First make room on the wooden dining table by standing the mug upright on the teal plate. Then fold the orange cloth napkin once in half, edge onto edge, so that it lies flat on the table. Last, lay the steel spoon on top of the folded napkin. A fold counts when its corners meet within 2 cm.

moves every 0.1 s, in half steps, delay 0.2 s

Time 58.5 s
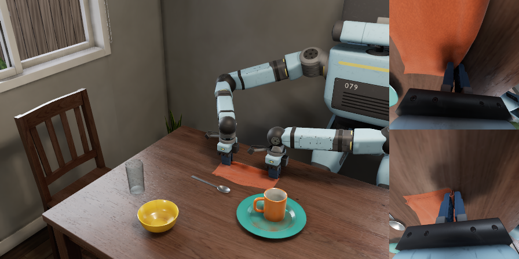C529 R530739608500600500547500588002e535687708 L576739582499600499550501586007e670681550

hold
L500508500
hold
hold
L499506498
hold
hold
hold
L500508500
hold
L500506500
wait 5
L499508498
hold
L500506500
hold
R500510500
hold
R498508501
L499508498
hold
L499506498
hold
hold
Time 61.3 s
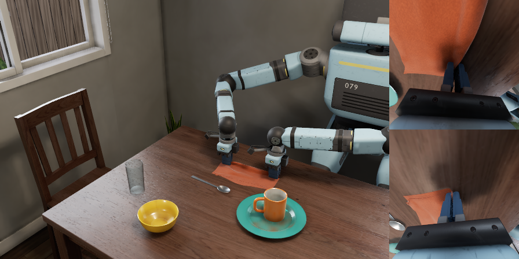C529 R530739608500600500547500588002e535687708 L576739582499600499550501586007e670681550

hold
hold
hold
L499508498
hold
hold
L499506498
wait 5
L499508498
hold
hold
L499506498
hold
hold
R500506500
L499504498
R498504501 L499502498
R498500501 L499498498
R499490498 L498488497
R497476495 L496476493
R494458490 L495458489
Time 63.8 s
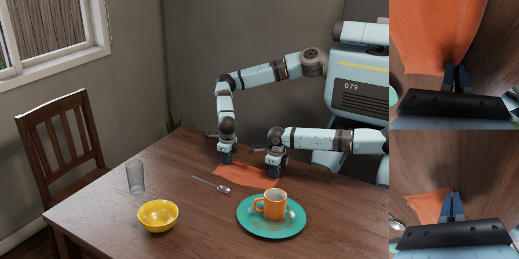C529 R530738608500600500547500588002e535687708 L576738582500600500550500586007e670681550

R491444485 L492444484
R484430474 L486430473
R478422464 L481422465
R474422457 L475422456e490450504
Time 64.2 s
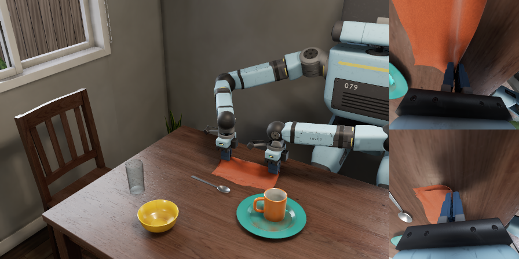C529 R528728605500600500547500588002e534684704 L574728579500600500550501586007e670675549

R472424454 L472428451e485448509
R474434455 L475436456
R479446462 L479446462
R483460473 L484458470
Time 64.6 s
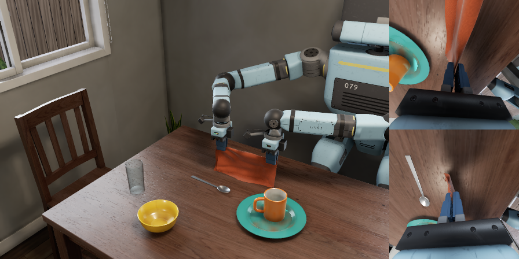C529 R522711596500600500547500588002e533679693 L569711569500600500550500586007e667664551

R488472481 L488472481
R494486490 L494486490
hold
hold
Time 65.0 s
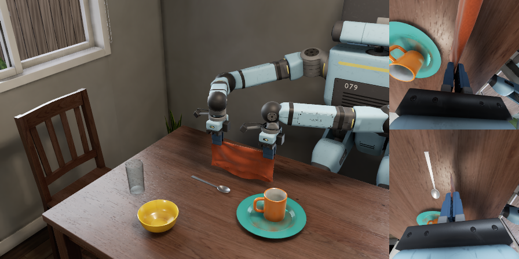C529 R519703590500600500547500588002e533677687 L566702563500600500550500586007e665661553

hold
hold
hold
hold
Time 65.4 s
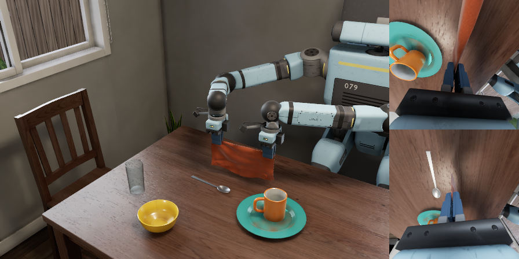C529 R519703590500600500547500588002e533677687 L566702563500600500550500586007e665661553

hold
hold
hold
hold
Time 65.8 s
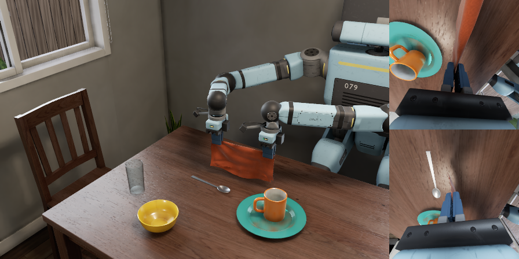C529 R519703590500600500547500588002e533677687 L566702563500600500550501586007e665661553

hold
hold
hold
hold
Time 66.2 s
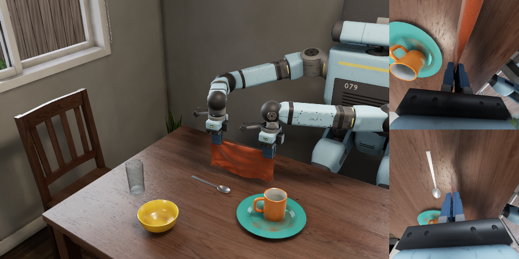C529 R519703590500600500547500588002e533677687 L566702563500600500550501586007e665661553

hold
R507512512497500502500 L508512514497500502500
R516526526491500505500e498508550 L517526527493500504500
R523540540487500506500e499510567 L521538538490500506500
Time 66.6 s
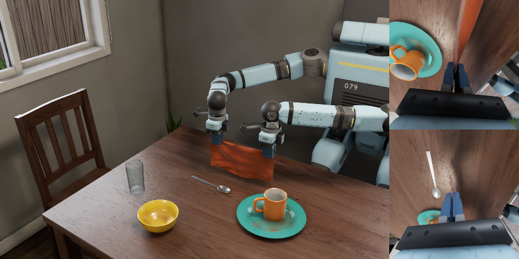C529 R519703590500600500547500588002e533677689 L566703563499600499550501586007e666661552

R528548549485500507500e502512579 L525548548486500508500
R530556552482500509500 L529556550482500509500
R529558550480500510500 L529556550480500510500
R528558549480500513500 L529558550480500513500
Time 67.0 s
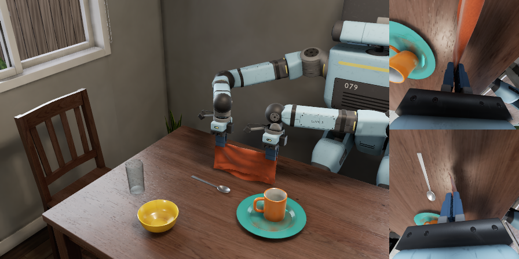C529 R525712600494599490547512587002e533680706 L571712573494599490550512586007e670666547

R528558549480500513500 L529560550480500513500e502512499
R527554547479500511500 L527554547480500510500
R525550544480500510500 L523548545482500509500
R521542538486500508500 L521542538486500508500
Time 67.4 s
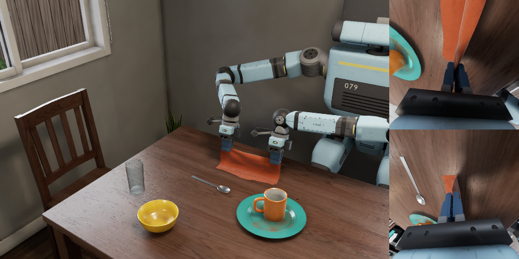C529 R531725611485595474545530584002e536680725 L578725584485595474548530582007e671669547

R520534532490500506500 L520534532490500506500
R517526527490500504500 L517526527491500505500
R512520523493500504522 L512520523493500504517
R506512513 L506510513
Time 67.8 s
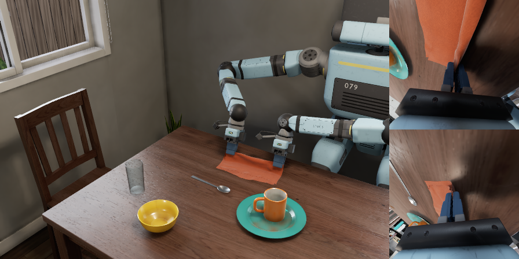C529 R536734619479591464543541580002e539678735 L582734592479591464546541579007e670672549

L502504503
hold
hold
hold
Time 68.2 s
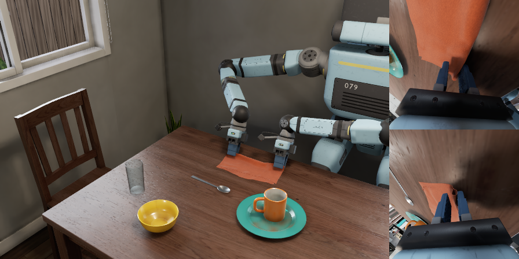C529 R537736621478590462543544579024e540678737 L583736594478590462545544578024e669673549

R501496502 L500498500
R504482507 L503488505
R506468510 L505476509500500500512
R498460497504502495500 L505468509
R485462476511504491500 L503470505503500498500
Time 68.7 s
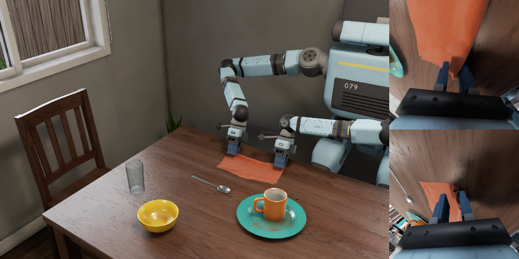C529 R538733622478590462543544579024e540676738 L584734595478590462545544578024e669671549

R472472451519506488500 L498480497514500492500
R462482432524508485512 L492490486524500485500e510502489
R459492419526508481500e477532380 L484498474531500481500
R461502418526508481500 L483500468533500482500
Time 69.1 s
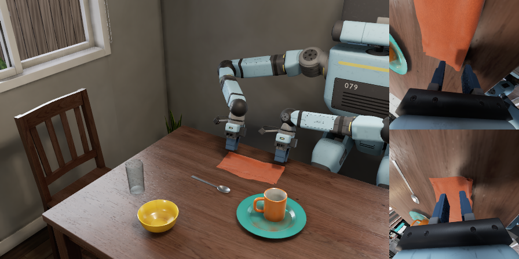C529 R533726615484595472548532581024e536681724 L584728595482593469547536581036e670670548

R466514422524510485500 L485502472530500484500
R475522429522508486500 L487500475527500486500
R480520444517506489500 L489500483519500488500
R486514462511504495500 L492500486512500493500
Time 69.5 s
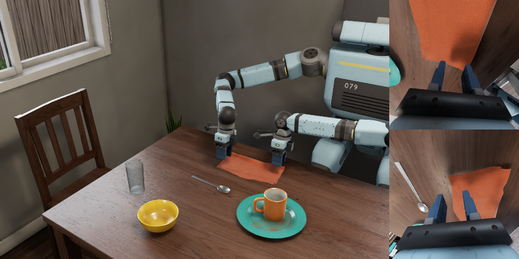C529 R525727597496600492557509582036e534686698 L580728589495600492550510586036e672675547

R494506483506502499500 L497498495507500496500
hold
R498500501 L500500500
hold
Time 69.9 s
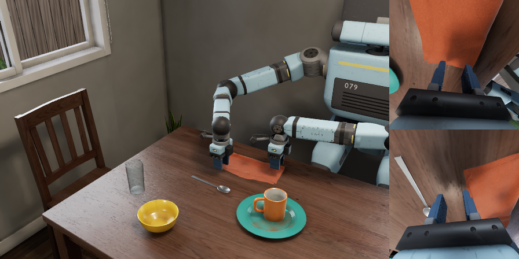C529 R523730590500600500559500581036e535687690 L579728587501600501550499586036e671676548

hold
hold
L500500500
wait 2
R507502512502498499500 L479500497506500510464
R517502524503494498500 L456502494512498523500
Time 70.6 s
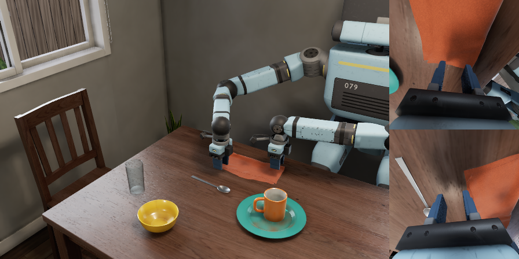C529 R523730590500600500559500581036e535687690 L579728587500600500550500586036e671676548

R526504534507488496500 L434504492518498533500
R533506538509486495500 L419502491524500542500
R533510538507486493500 L422506492523500540500
R527512535507488496500 L434512492518500533500
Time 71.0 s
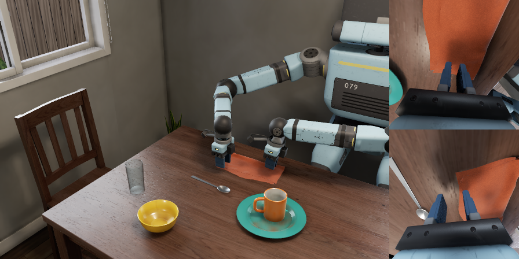C529 R527730596502600503553496584036e535687695 L568729585481598511550499587000e672682549

R521518527 L446518493510500520500
R515524521502498499500 L458524493503500508500
R512522516 L466526495
R509518511 L476524496
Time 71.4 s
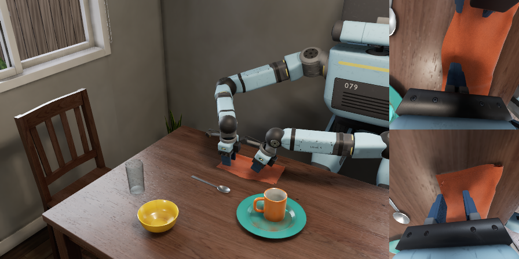C529 R533734603504600507548492588036e535688700 L554732583463590522550500587000e669687555

Re499496506 L489514497
Le497492499
hold
hold
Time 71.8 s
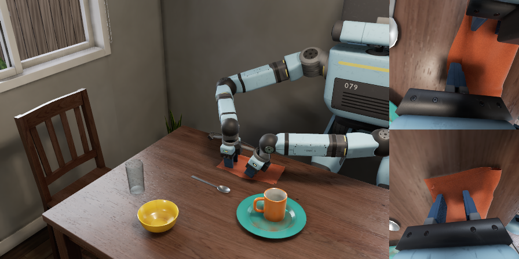C529 R534737605504600508547491588036e535688702 L550736583463590522550500587000e666687559

hold
L500500500
hold
hold
R499500498
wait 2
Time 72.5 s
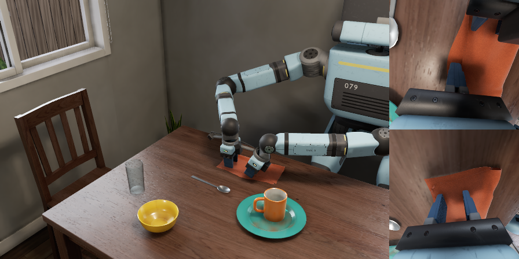C529 R534737605504600508547491588036e535688701 L550736583462590521550500587000e666687558

hold
R500504500 L498504501
R500508500 L499510503501500502500
R500510500 L499510503
R500508500 L499508503
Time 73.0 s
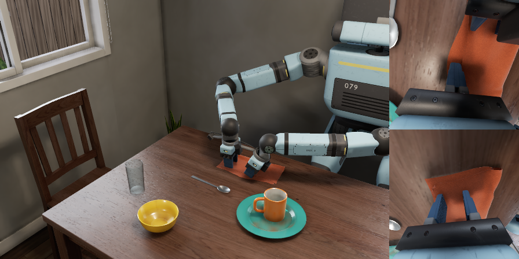C529 R534737605504600508547491588036e535688701 L550736583462590522550500587000e666688559

hold
R500504500 L500506500
R497504502
R493504504 L500506500
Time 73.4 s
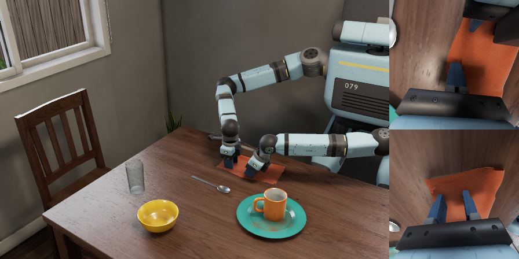C529 R534738605504600507547492588036e535689701 L550737583462590522550500587000e666688559

R490504506
R488504507
R486504508
R486504508
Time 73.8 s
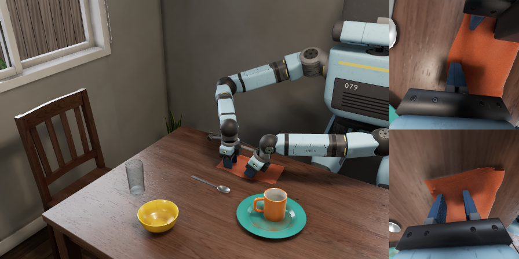C529 R533738605504600507547492588036e535688702 L550737583462590522550500587000e666688559

R487506506
R487506506
R490506506
hold
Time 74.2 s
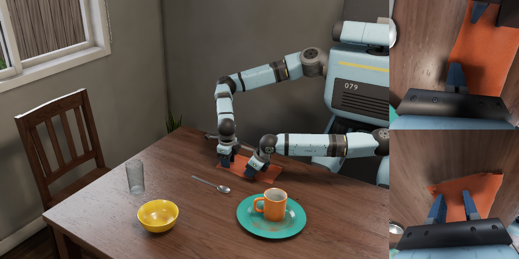C529 R530738607504600507547492588036e535688703 L550737583461590522550500587000e666688559

hold
hold
R498490501 L500488500
R497472499502500499497 L503470498501500497540
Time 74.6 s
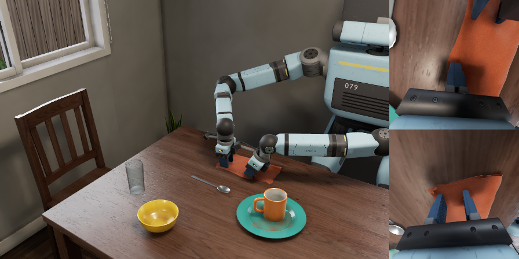C529 R530738607504600507547492588036e535688704 L550737583461590522550500587000e666688559

R491452485500502500500 L518450496497500495540
R482444467498504501500 L538440493494500490540
R468462445497508502500 L564448489490500480540
R456488426495512503500 L582462484486500473540e531458448
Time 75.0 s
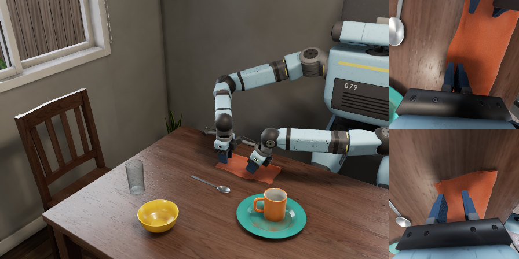C529 R527729604504600507548492587033e534686700 L554727582465592520550500587027e668683554

R452500419495512503500 L590468482485500472540e532458449
R452500419496512505500 L593466483485502472527e533460454
R454500422496512505503 L589466485485502472500e528460462
R459500429495510503500 L580472486486500473500
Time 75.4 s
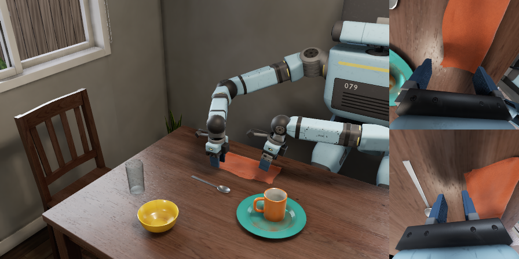C529 R517727587502600503556496583033e535686684 L573719579484598509550500587094e676674542

R468500445495508503500 L563478487490500480500
R480500463498506504500 L544484491493500485500
R488500481 L523492495
hold
